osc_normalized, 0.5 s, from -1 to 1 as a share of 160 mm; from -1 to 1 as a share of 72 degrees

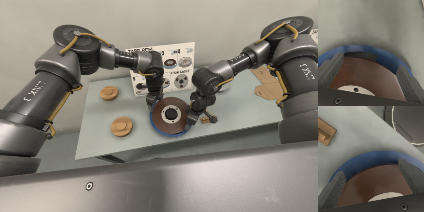R 361 -207 69, 0 0 -100, -81 58 0, 90. L 492 -25 69, 0 0 -100, 82 -58 0, 90. Base. Head -6 58. Camera 119 -7 641, 53 -6 -85, -11 -99 0

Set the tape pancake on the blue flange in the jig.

[-0.045, -0.038, 0.000, 0.000, 0.000, 0.000, -0.64, 0.019, 0.056, -0.002, 0.000, 0.000, 0.000, -0.63, 0.000, 0.000, 0.000, 0.000, 0.000]
